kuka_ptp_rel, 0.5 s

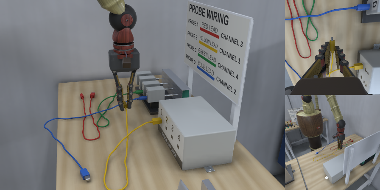R joints 6 46 34 68 0 32 -81, 679 -63 90, 1 0 -100, 97 -26 1, 12. Torso joints 411. Camera 324 -892 515, 41 82 -40, 89 -45 0

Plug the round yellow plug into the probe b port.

PTP_REL {A1 -9.66, A2 2.88, A3 -2.78, A4 -4.01, A5 -0.63, A6 3.83, A7 56.81}
GRIP(0.0)
